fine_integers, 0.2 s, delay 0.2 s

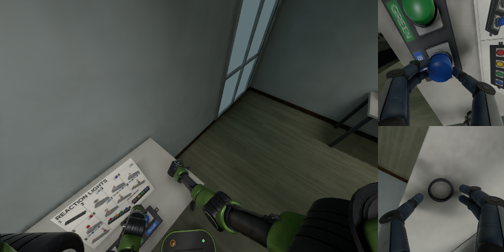R 524 42 35, 0 0 -100, -99 16 0, 70, tips 0 -44 146, 12 43 146, -12 43 146. L 251 243 84, 0 0 -100, 94 35 0, 39, tips 0 28 145, 12 -29 147, -12 -28 147. Base. Camera 110 -3 1025, 66 -4 -75, -6 -100 0
52352,4201,3498,-20315,23963,17,6960,0,-4388,14561,1152,4288,14611,-1151,4277,14641,25137,24291,8445,-17915,-25765,-9,3918,0,2812,14483,1151,-2862,14672,-1152,-2771,14670,0,0,0

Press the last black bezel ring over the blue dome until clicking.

52346,4205,3509,-20313,23961,18,7019,0,-4460,14558,1152,4322,14613,-1151,4310,14643,25159,24397,8153,-17957,-25840,248,2421,0,1864,14262,1151,-1886,14477,-1152,-2002,14524,10,-9,-2
